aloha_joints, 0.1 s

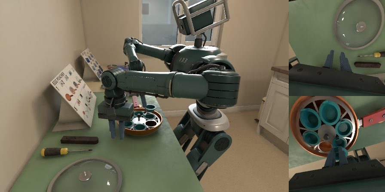R joints 106 13 -103 110 -66 74 -82, 301 21 114, -21 3 -98, -12 -99 0, 13. L joints 118 63 -117 104 -78 86 -73, 441 329 147, 0 0 -100, 93 -36 0, 21. Torso joints 379. Base. Camera 420 859 514, -13 -91 -38, -99 14 0
[2.068, 1.097, -2.037, 1.817, -1.364, 1.503, -1.275, 0.19, 1.847, 0.225, -1.790, 1.924, -1.154, 1.296, -1.428, 0.12, 0.379, 0.000, 0.000, 0.000]

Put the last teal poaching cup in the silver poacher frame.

[2.069, 1.097, -2.036, 1.816, -1.362, 1.503, -1.275, 0.19, 1.798, 0.071, -1.804, 1.783, -1.191, 1.265, -1.422, 0.00, 0.379, 0.000, 0.000, 0.000]
